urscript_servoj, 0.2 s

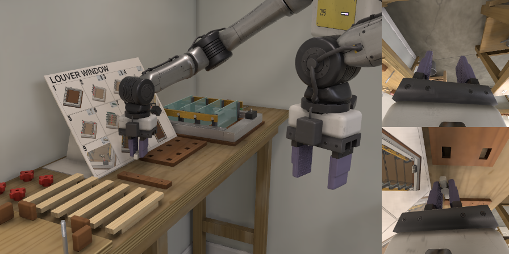R joints 51 25 -73 74 56 -79 -22, 555 -157 45, 1 0 -100, -93 36 -1, 17. L joints 11 93 -45 138 65 -66 87, 266 401 195, 0 1 -100, -57 82 1, 52. Torso joints 574. Base. Camera 527 1003 453, -10 -95 -28, -99 10 0
servoj([0.8847, 0.4422, -1.2716, 1.2915, 0.9801, -1.3813, -0.3866]) # right
rq_move(209) # right
servoj([0.1866, 1.6237, -0.7787, 2.4037, 1.1363, -1.1501, 1.5165]) # left
rq_move(114) # left
set_torso([0.574])
set_base([0.000, 0.000, 0.0000])

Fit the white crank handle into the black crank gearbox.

servoj([0.8893, 0.4889, -1.2581, 1.4032, 0.9939, -1.4399, -0.3319]) # right
rq_move(255) # right
set_base([0.000, 0.000, 0.0001])
